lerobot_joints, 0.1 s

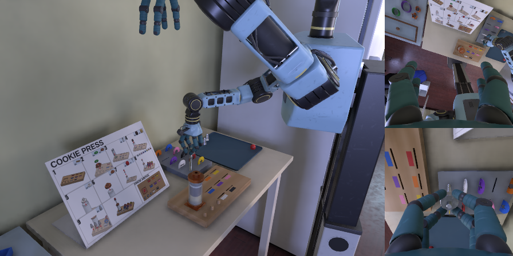R joints 35 27 -52 84 43 -88 59, 475 -158 127, 0 0 -100, 95 -31 0, 9, tips 19 -11 130, 19 13 130, -19 13 130, -19 -11 131. L joints 136 35 -100 76 -56 115 -44, 449 194 669, 0 0 -100, 0 -100 0, 112, tips 19 66 131, 19 -66 131, -19 -66 131, -19 66 131. Torso joints 887. Base. Camera 119 920 745, 28 -87 -41, -95 -32 2
{"right_j1.pos": 34.7, "right_j2.pos": 27.3, "right_j3.pos": -52.2, "right_j4.pos": 84.2, "right_j5.pos": 42.9, "right_j6.pos": -88.3, "right_j7.pos": 58.8, "right_grip.pos": 8, "right_thumb_x.pos": 19.1, "right_thumb_y.pos": -11.5, "right_thumb_z.pos": 129.9, "right_index_x.pos": 18.6, "right_index_y.pos": 13.4, "right_index_z.pos": 130.5, "right_middle_x.pos": -18.6, "right_middle_y.pos": 12.6, "right_middle_z.pos": 129.9, "right_ring_x.pos": -18.6, "right_ring_y.pos": -11.0, "right_ring_z.pos": 130.5, "left_j1.pos": 136.3, "left_j2.pos": 34.6, "left_j3.pos": -99.6, "left_j4.pos": 75.6, "left_j5.pos": -56.1, "left_j6.pos": 115.3, "left_j7.pos": -44.4, "left_grip.pos": 100, "left_thumb_x.pos": 18.6, "left_thumb_y.pos": 66.1, "left_thumb_z.pos": 131.0, "left_index_x.pos": 18.6, "left_index_y.pos": -66.1, "left_index_z.pos": 131.0, "left_middle_x.pos": -18.6, "left_middle_y.pos": -66.1, "left_middle_z.pos": 131.0, "left_ring_x.pos": -18.6, "left_ring_y.pos": 66.1, "left_ring_z.pos": 131.0, "t1.pos": 886.9, "forward.pos": 0.0, "left.pos": 0.0, "turn_left.pos": 0.0}

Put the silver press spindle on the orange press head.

{"right_j1.pos": 37.1, "right_j2.pos": 29.2, "right_j3.pos": -51.7, "right_j4.pos": 89.9, "right_j5.pos": 45.7, "right_j6.pos": -93.5, "right_j7.pos": 61.4, "right_grip.pos": 0, "right_thumb_x.pos": 18.6, "right_thumb_y.pos": -6.2, "right_thumb_z.pos": 127.7, "right_index_x.pos": 18.6, "right_index_y.pos": 1.0, "right_index_z.pos": 125.5, "right_middle_x.pos": -18.6, "right_middle_y.pos": 2.7, "right_middle_z.pos": 126.0, "right_ring_x.pos": -18.6, "right_ring_y.pos": 0.7, "right_ring_z.pos": 125.4, "left_j1.pos": 136.3, "left_j2.pos": 34.6, "left_j3.pos": -99.6, "left_j4.pos": 75.5, "left_j5.pos": -56.1, "left_j6.pos": 115.4, "left_j7.pos": -44.5, "left_grip.pos": 100, "left_thumb_x.pos": 18.6, "left_thumb_y.pos": 66.1, "left_thumb_z.pos": 131.0, "left_index_x.pos": 18.6, "left_index_y.pos": -66.1, "left_index_z.pos": 131.0, "left_middle_x.pos": -18.6, "left_middle_y.pos": -66.1, "left_middle_z.pos": 131.0, "left_ring_x.pos": -18.6, "left_ring_y.pos": 66.1, "left_ring_z.pos": 131.0, "t1.pos": 886.4, "forward.pos": 0.0, "left.pos": 0.0, "turn_left.pos": 0.0}
